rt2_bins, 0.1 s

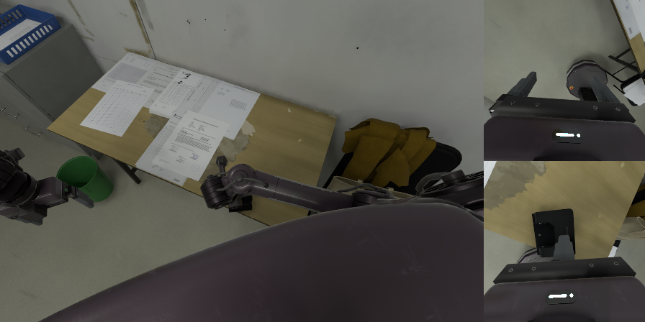R 390 -131 89, 25 -42 -87, -22 -90 37, 0. L 440 326 243, 0 0 -100, 0 -100 0, 110. Camera 116 -22 809, 46 -18 -87, -36 -93 0

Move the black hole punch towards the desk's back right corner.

0 128 129 128 128 128 128 162 128 128 128 128 128 128 0
